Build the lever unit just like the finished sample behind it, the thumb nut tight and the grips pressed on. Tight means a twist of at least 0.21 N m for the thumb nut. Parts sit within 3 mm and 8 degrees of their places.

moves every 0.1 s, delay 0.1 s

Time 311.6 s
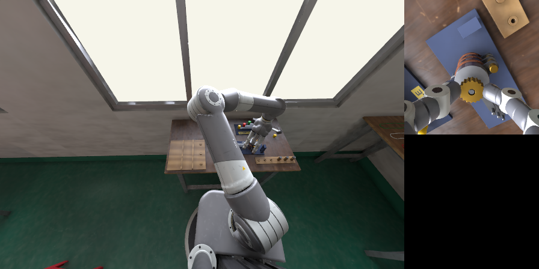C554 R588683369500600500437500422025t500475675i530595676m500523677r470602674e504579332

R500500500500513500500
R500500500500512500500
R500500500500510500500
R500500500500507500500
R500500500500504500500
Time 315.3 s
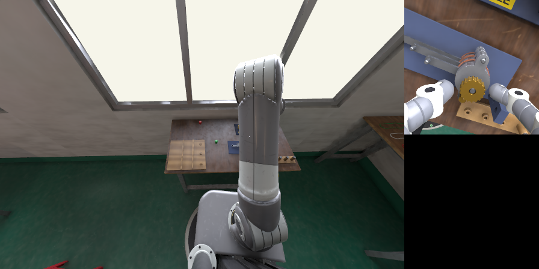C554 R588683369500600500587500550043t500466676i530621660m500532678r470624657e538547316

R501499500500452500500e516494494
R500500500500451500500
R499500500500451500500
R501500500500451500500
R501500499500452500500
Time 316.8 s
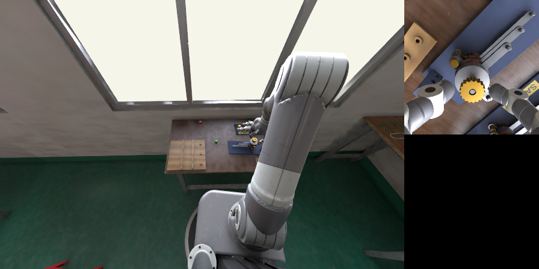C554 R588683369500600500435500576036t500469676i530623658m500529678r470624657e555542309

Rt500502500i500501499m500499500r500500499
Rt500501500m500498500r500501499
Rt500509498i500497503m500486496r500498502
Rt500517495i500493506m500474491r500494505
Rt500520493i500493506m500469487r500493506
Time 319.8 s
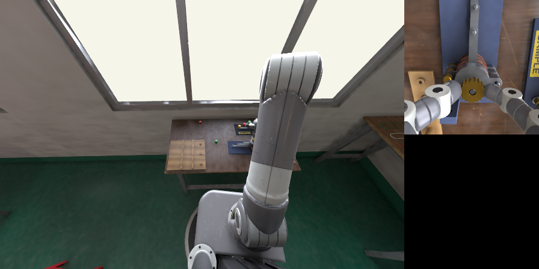C554 R588683369500600500508500600025t500476675i530596676m500524677r470595676e547544312

hold
R500500500500501500500
R500500500500503500500
R500500500500506500500
R500500500500508500500
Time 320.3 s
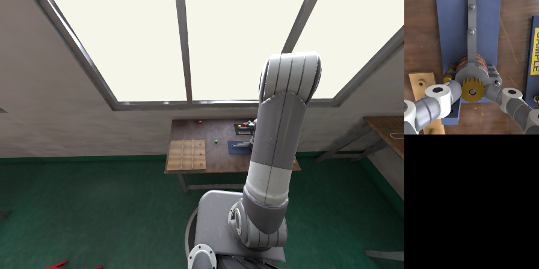C554 R588683369500600500513500599025t500476675i530596676m500524677r470595676e546544312

R500500500500509500500
R500500500500511500500
R500500500500511500500
R500500500500511500500
R500500500500511500500
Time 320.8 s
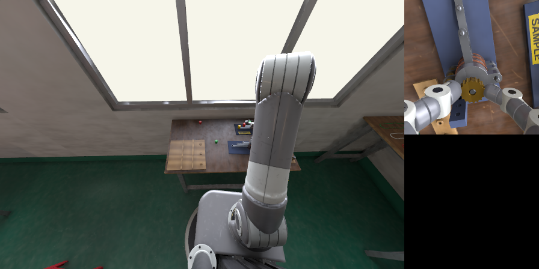C554 R588683369500600500532500595025t500476675i530596676m500524677r470595676e544544313

R500500500500511500500
R500500500500510500500
R500500500500509500500
R500500500500506500500
R500500500500503500500
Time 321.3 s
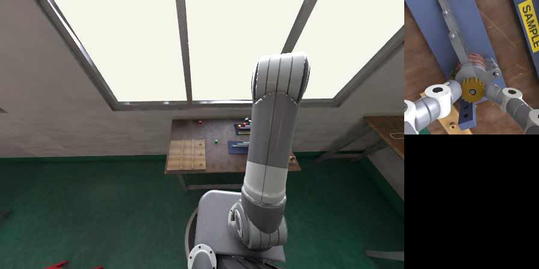C554 R588683369500600500548500588025t500476675i530596676m500524677r470595676e543545314

R500500500500502500500
hold
hold
R500500500500501500500
R500500500500503500500
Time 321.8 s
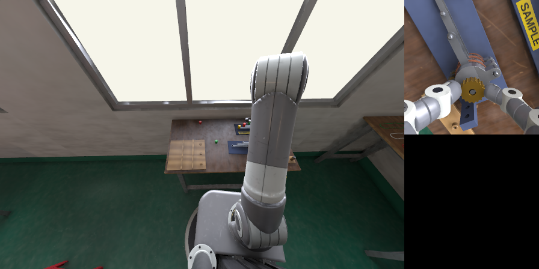C554 R588683369500600500550500587025t500476675i530596676m500524677r470595676e542545314

R500500500500506500500
R500500500500508500500
R500500500500510500500
R500500500499512500500
R500500500500513500500
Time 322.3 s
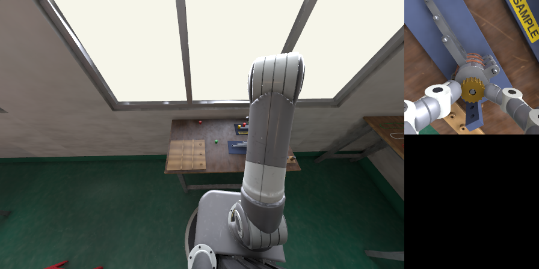C554 R588683369500600500564500577025t500476675i530596676m500524677r470595676e541546315

R500500500500513500500
R500500500500513500500
R500500500500513500500
R500500500500513500500
R500500500500513500500
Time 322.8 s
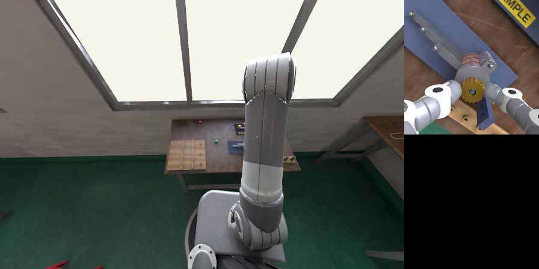C554 R588683370500600500581500558025t500476675i530596676m500524677r470595676e538547316

R500500500500512500500e492503504
R500500500500512500500
R500500500500513500500
R500500500500513500500
R500500500500511500500
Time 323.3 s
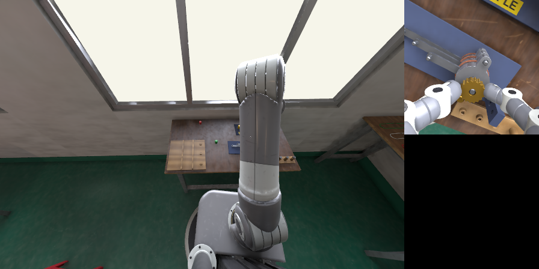C554 R588683370500600500593500537025t500476675i530596676m500524677r470595676e534549318

R500500500500509500500
R500500499500506500500
R500500499500504500500
hold
hold
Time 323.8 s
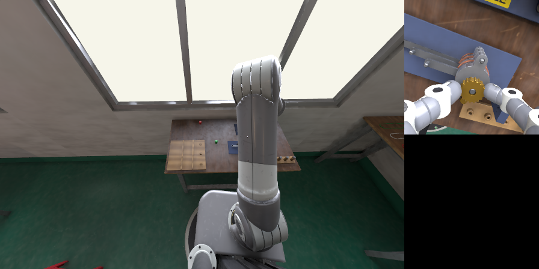C554 R588683369500600500596500527025t500476675i530596676m500524677r470595676e533549318

R500500500500501500500
R500500500500503500500
R500500500500506500500
R500500500500508500500
R500500500500510500500
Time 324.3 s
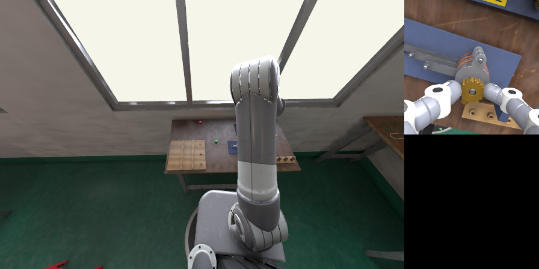C554 R588683370500600500598500519025t500476675i530596676m500524677r470595676e532550318

R500500500500512500500
R500500500500513500500
R500500500500513500500
R500500500500513500500
R500500500500512500500
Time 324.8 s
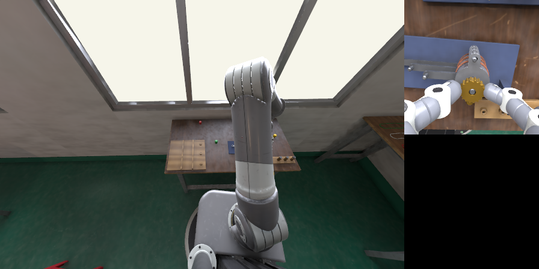C554 R588683370500600500600500494025t500476675i530596676m500524677r470595676e529551320

R500500500500512500500
R500500500500513500500
R500500500500513500500
R500500500500512501500
R500500500500512501500
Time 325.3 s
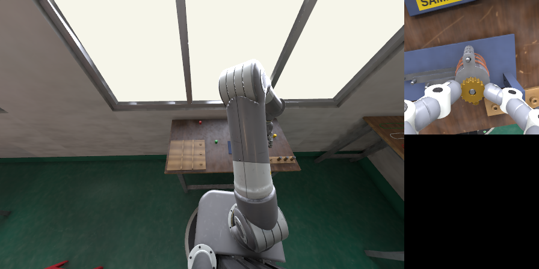C554 R588683370500600500596500471025t500476675i530596676m500524677r470595676e526553321

R500500500500513500500
R500500500500513500500
R500500500500512500500
R500500500500511500500e491506503
R499500500500509500500
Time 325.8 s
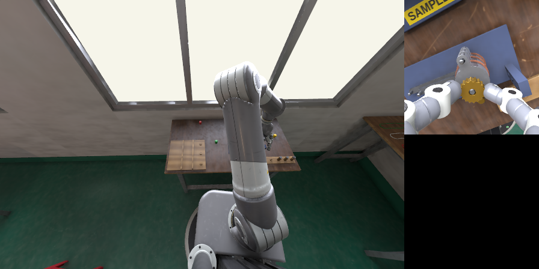C554 R588683370500600500586501449025t500475675i530596676m500524677r470595676e523556323

R499500500500506500500
R500500500500504500500
hold
hold
R500500499500502500500
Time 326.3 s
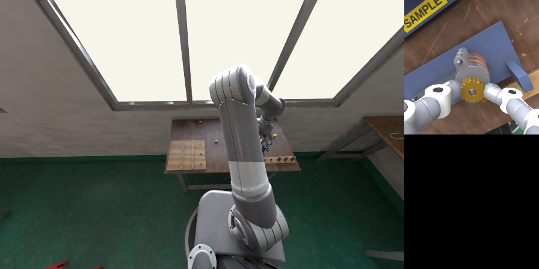C554 R588683370500600500582500443025t500476675i530596676m500524677r470595676e522557323

R499500500500505500500
R499500500500508500500
R500500500500511500500
R500500500500515500500
R500500500500517500500
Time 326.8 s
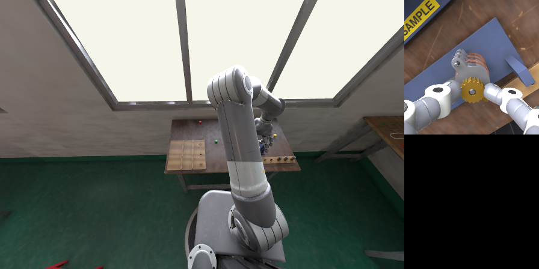C554 R588683370500600500571500429025t500476675i530596676m500524677r470595676e519559324

R500500500500517500500
R500500500500518500500
R500500500500518500500
R500500500500517500500
R499500500500517500500
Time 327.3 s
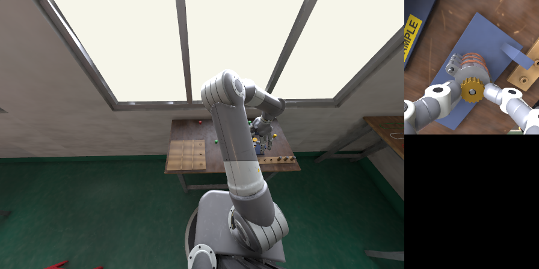C554 R588683370500600500543500410025t500476675i530596676m500524677r470595676e515563326

R500500500500518500500
R500500500501518500500
R499500500501517500500
R500500500500517500500
R500500501500517501500
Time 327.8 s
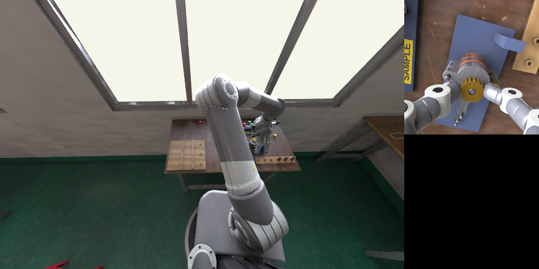C554 R588683370500600500510500401025t500476675i530596676m500524677r470595676e511567328

R500500500500517500500
R500500500500517500500
R499500501500516500500
R499500500500513500500
R499500500500509500500
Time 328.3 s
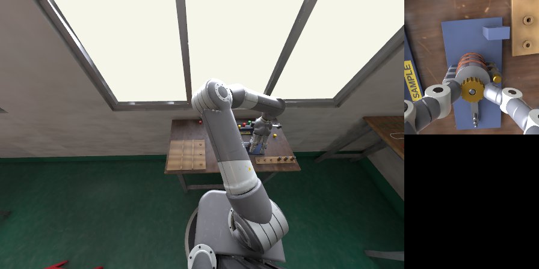C554 R588683370500600500480500402025t500476675i530596676m500524677r470595676e508572330

R499500500500505500500
R499500500500502500500
hold
hold
R499500500500502500500
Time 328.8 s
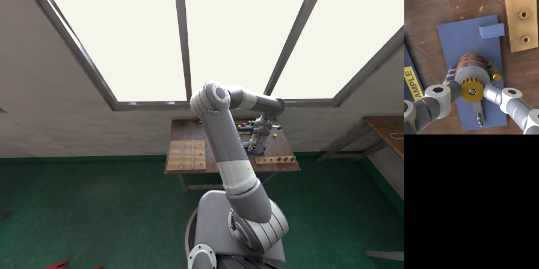C554 R588683370501600500475500403025t500476675i530596676m500524677r470595676e507573330

R499500500500504500500
R500500501501508500500
R500500500501512500500
R499500500500514500500
R499500501500516501500
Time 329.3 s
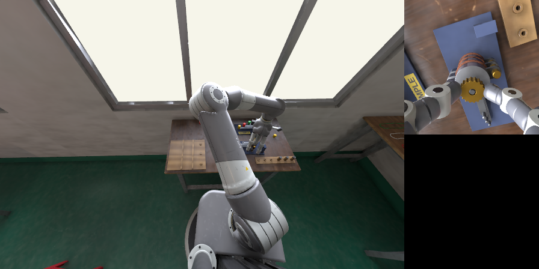C554 R588683369501600500458501409025t500476675i530596676m500524677r470595676e505575330

R500500501500518501500
R500500500500518500500
R500500500500517500500
R500500501500517500500
R500500501500518500500e492514503
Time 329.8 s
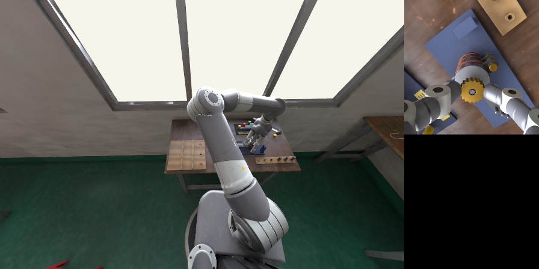C554 R588683369500600500430500429025t500476675i530596676m500524677r470595676e503581332

R500500500500518500500
R500500500500518500500
R500500500500517500500
R500500500500515500500
R500500500500513500500
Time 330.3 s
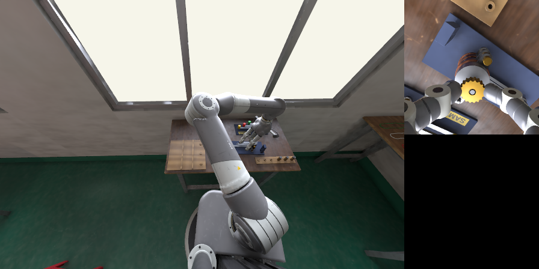C554 R588683369500600500410500456025t500476675i530596676m500524677r470595676e500587334

R499500500500510500500
R500500500500506500500
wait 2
Rt500515494m500476491
Rt500505499m500492498
Rt500499500m500501500
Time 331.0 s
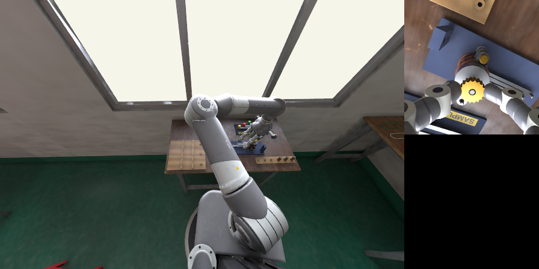C554 R588683369500600500406500465029t500474676i530596676m500526678r470595676e500589334

Rt500498500m500502500
Rt500497500m500503500
Rt500496500m500503500
Rt500492500i500514493m500506500r500514493
R500500500t500494500i500520489m500504500r500520489
Ri500519488r500520488
Ri500514490r500516489
